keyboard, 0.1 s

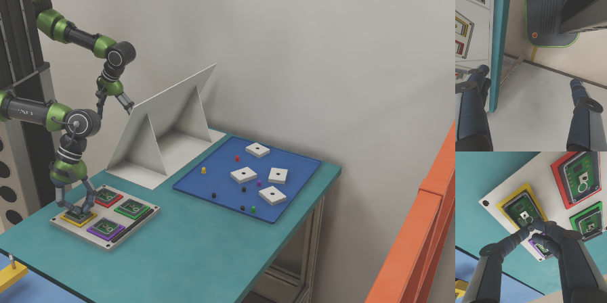R -382 779 1033, 15 99 -3, 85 -11 52, 3, tips 0 -11 145, 12 11 146, -12 7 145. L -378 750 1516, 12 99 -4, -93 12 35, 126, tips 0 75 145, 12 -74 147, -12 -74 147. Base. Camera 1695, 0 50 86, 100 -1 0

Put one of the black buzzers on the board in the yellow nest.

R> f1 i1 q1 l1 x3
